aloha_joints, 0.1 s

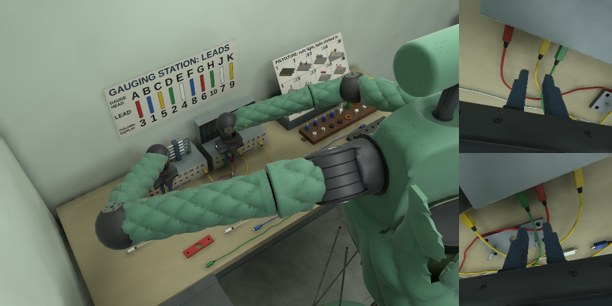R joints 71 -8 -99 70 -107 77 -107, 684 356 89, 1 0 -100, 15 -99 0, 22. L joints 41 81 -68 101 -103 65 -136, 604 649 86, 0 0 -100, 38 -92 0, 22. Torso joints 931. Base. Camera -452 634 1332, 68 -17 -72, -29 -96 -5
[0.720, 1.408, -1.192, 1.755, -1.805, 1.137, -2.375, 0.20, 1.231, -0.146, -1.731, 1.222, -1.869, 1.351, -1.860, 0.20, 0.931, 0.000, 0.000, 0.000]

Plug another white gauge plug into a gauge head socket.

[0.669, 1.490, -1.196, 1.762, -1.761, 1.066, -2.144, 0.20, 1.212, -0.104, -1.719, 1.311, -1.898, 1.374, -1.510, 0.20, 0.931, 0.000, 0.000, 0.000]
